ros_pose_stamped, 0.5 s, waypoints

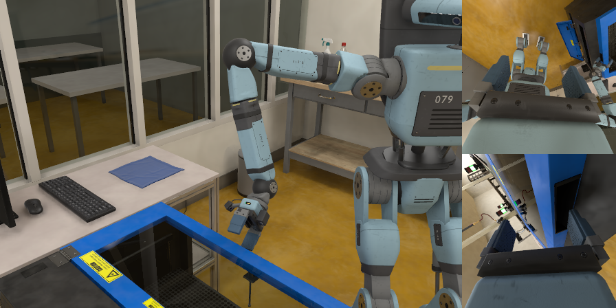R 346 -696 978, 71 -45 -55, -39 39 -83, 94. L 572 -11 1513, 0 0 -100, 0 -100 0, 94. Camera 1317 -770 1664, -92 4 -40, 4 100 1
right_pose: {position: {x: 0.3465, y: -0.6961, z: 0.9784}, orientation: {x: -0.377, y: 0.794, z: -0.402, w: 0.256}}
right_gripper: {position: 0.0940}
left_pose: {position: {x: 0.5719, y: -0.0105, z: 1.5134}, orientation: {x: -1.000, y: 0.000, z: 0.000, w: 0.000}}
left_gripper: {position: 0.0940}

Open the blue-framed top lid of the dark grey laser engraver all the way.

right_pose: {position: {x: 0.3718, y: -0.7209, z: 0.9834}, orientation: {x: -0.377, y: 0.791, z: -0.407, w: 0.256}}
left_pose: {position: {x: 0.5721, y: -0.0097, z: 1.5133}, orientation: {x: -1.000, y: 0.000, z: 0.000, w: 0.000}}
